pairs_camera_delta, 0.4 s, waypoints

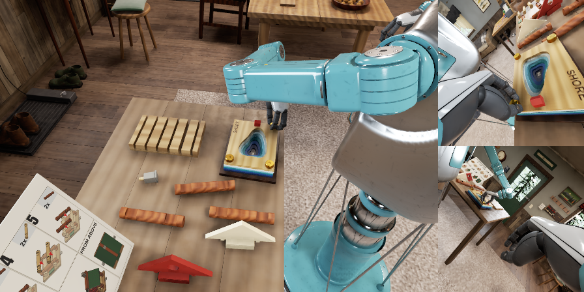R 625 -375 1125, -34 68 64, -93 -16 -32, 12, tips 16 33 125, 21 60 126, 4 60 125. L 180 -74 1015, -1 69 72, -34 -68 65, 12, tips 20 -33 124, 25 -57 125, 6 -62 126. Base. Camera 748, 1 -69 -72

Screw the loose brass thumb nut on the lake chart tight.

R: position x=+0 y=+0 z=+0 grip=-1 thumb thumb_x=+0 thumb_y=+0 thumb_z=+0 index index_x=+0 index_y=+0 index_z=+0 middle middle_x=+0 middle_y=+0 middle_z=+0 | L: grip=-12 thumb thumb_x=-10 thumb_y=-28 thumb_z=-13 index index_x=-3 index_y=+11 index_z=-4 middle middle_x=+0 middle_y=+15 middle_z=-7
